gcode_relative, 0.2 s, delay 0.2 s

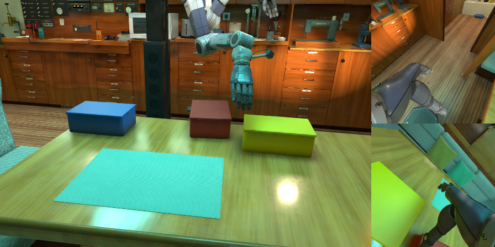R 384 -597 884, -2 -1 -100, 13 -99 1, 96, tips 15 -36 106, 21 130 107, 4 130 108, -13 131 104, -30 123 86. L 476 -14 1194, 24 -39 -89, -54 -82 21, 96, tips 15 12 123, 21 -106 124, 4 -106 125, -13 -107 122, -28 -104 102. Camera 379 -1615 1194, -19 91 -36, 98 20 1

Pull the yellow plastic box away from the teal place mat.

T1 G91 G1 X22.7 Y-22.5 Z2.4 A-2.5 B3.2 C13.3 S96.0
